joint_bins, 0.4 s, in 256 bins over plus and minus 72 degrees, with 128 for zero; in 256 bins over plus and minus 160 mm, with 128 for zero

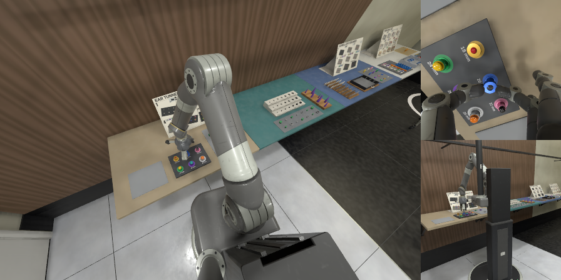R joints -8 41 14 116 -32 28 49, 513 159 49, 3 -1 -100, 97 -24 3, 20, tips 0 -24 158, 30 96 176, 0 19 160, -30 95 176. Torso joints 862. Base. Camera 9 137 871, 55 -16 -82, -28 -96 0

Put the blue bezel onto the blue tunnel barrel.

128 129 127 128 128 127 129 8 128 128 128 128 128 128 128 128 128 128 128 128 128 128 128 128
